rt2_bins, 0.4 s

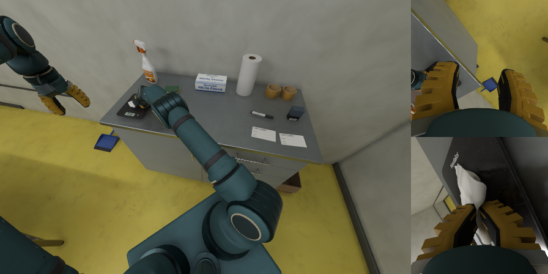R 863 -68 48, 71 20 -68, -66 -18 -73, 1. L 614 142 296, 0 0 -100, 0 100 0, 51. Camera 72 -40 607, 50 -32 -80, -54 -84 0

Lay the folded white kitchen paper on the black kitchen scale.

0 127 129 126 124 138 127 253 128 128 128 128 128 128 113
